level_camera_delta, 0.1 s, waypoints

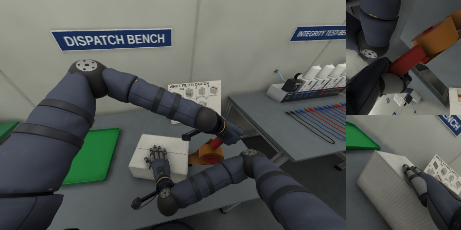R -79 583 255, -12 92 37, -26 -39 88, 30, tips 56 104 75, 27 143 97, 5 154 101, -18 145 97, -40 123 85. L 230 370 331, 46 40 79, -60 -51 61, 0, tips 36 -61 103, 20 -35 74, 5 -34 72, -9 -30 67, -20 -29 65. Base. Head 7 41. Camera 1414, 0 66 75, 100 0 0

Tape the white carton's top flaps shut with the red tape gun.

R501511496494500498485t501500500i501491509m501488512r500494507l500500500 L491500502500500504500t499498499i501490480m500491485r497489482l497489482 B500500500 E503500
